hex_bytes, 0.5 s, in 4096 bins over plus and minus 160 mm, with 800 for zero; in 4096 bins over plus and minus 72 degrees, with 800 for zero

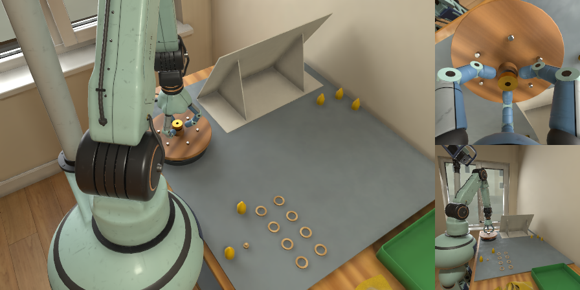R -124 759 718, 0 100 0, 38 0 93, 41, tips 0 -29 133, 25 14 132, -24 14 132. Base. Camera 844, -1 76 65, 100 1 0

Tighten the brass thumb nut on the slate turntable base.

7FE7F97FF7FE804174B57800800800800800800800800800800800800
